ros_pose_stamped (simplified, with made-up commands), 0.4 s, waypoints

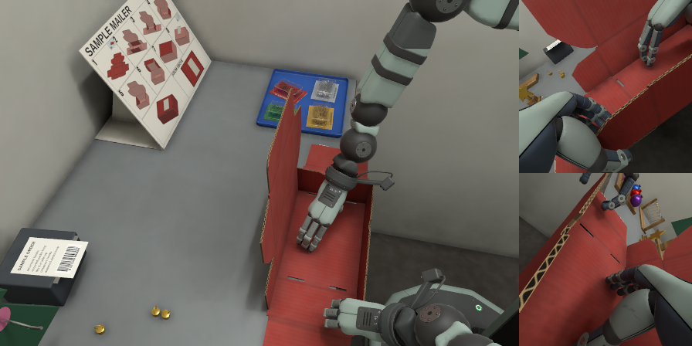R 474 10 778, 9 -4 -99, 37 93 0, 81, tips 12 -11 103, 18 90 104, 3 89 105, -11 90 102. L 400 193 796, -1 -34 -94, -100 3 0, 44, tips 13 -11 104, 18 -68 105, 4 -68 105, -11 -68 102. Base. Camera 508 538 1504, 13 -67 -73, -98 -21 2
right_pose: {position: {x: 0.4742, y: 0.0103, z: 0.7781}, orientation: {x: 0.189, y: 0.981, z: -0.012, w: 0.049}}
right_gripper: {position: 0.0806}
right_thumb: {thumb_x: 0.0123, thumb_y: -0.0106, thumb_z: 0.1032}
right_index: {index_x: 0.0178, index_y: 0.0896, index_z: 0.1040}
right_middle: {middle_x: 0.0033, middle_y: 0.0894, middle_z: 0.1052}
right_ring: {ring_x: -0.0108, ring_y: 0.0903, ring_z: 0.1023}
left_pose: {position: {x: 0.3999, y: 0.1928, z: 0.7959}, orientation: {x: 0.686, y: -0.707, z: 0.120, w: 0.125}}
left_gripper: {position: 0.0439}
left_thumb: {thumb_x: 0.0128, thumb_y: -0.0115, thumb_z: 0.1042}
left_index: {index_x: 0.0176, index_y: -0.0679, index_z: 0.1054}
left_middle: {middle_x: 0.0036, middle_y: -0.0681, middle_z: 0.1053}
left_ring: {ring_x: -0.0110, ring_y: -0.0682, ring_z: 0.1019}
base: {forward: 0.0000, left: 0.0000, turn_left: 0.000}

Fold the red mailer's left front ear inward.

right_pose: {position: {x: 0.4749, y: 0.0094, z: 0.7643}, orientation: {x: 0.190, y: 0.981, z: -0.012, w: 0.049}}
right_thumb: {thumb_x: 0.0124, thumb_y: -0.0106, thumb_z: 0.1033}
right_index: {index_x: 0.0177, index_y: 0.0896, index_z: 0.1043}
right_middle: {middle_x: 0.0034, middle_y: 0.0896, middle_z: 0.1052}
right_ring: {ring_x: -0.0107, ring_y: 0.0895, ring_z: 0.1023}
left_pose: {position: {x: 0.3992, y: 0.1904, z: 0.7883}, orientation: {x: 0.686, y: -0.707, z: 0.121, w: 0.125}}
left_thumb: {thumb_x: 0.0130, thumb_y: -0.0111, thumb_z: 0.1043}
left_index: {index_x: 0.0176, index_y: -0.0677, index_z: 0.1054}
left_middle: {middle_x: 0.0036, middle_y: -0.0672, middle_z: 0.1053}
left_ring: {ring_x: -0.0110, ring_y: -0.0680, ring_z: 0.1019}
base: {forward: -0.0001, left: 0.0000, turn_left: 0.000}
